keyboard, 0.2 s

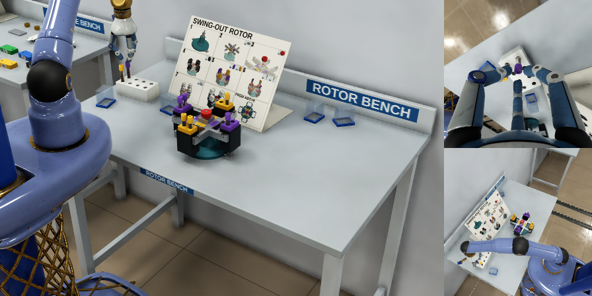R -347 809 1909, -1 100 0, 100 1 -3, 24, tips 0 -20 146, 17 10 146, -17 10 147. Base. Camera 943, 0 53 85, 100 1 0

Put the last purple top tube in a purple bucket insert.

> f15
